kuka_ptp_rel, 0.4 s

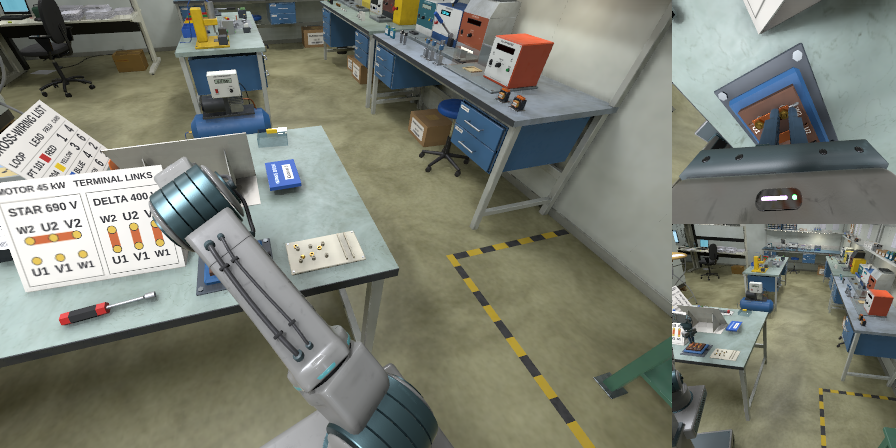R joints -21 54 -22 71 22 58 122, 691 94 72, 1 0 -100, 80 -60 1, 12. Torso joints 555. Base. Camera -5 108 722, 63 -38 -68, -51 -86 0

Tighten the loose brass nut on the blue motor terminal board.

PTP_REL {A1 0.02, A2 -0.02, A3 0.05, A4 0.04, A5 -0.02, A6 -0.02, A7 0.22}
GRIP(26.2)
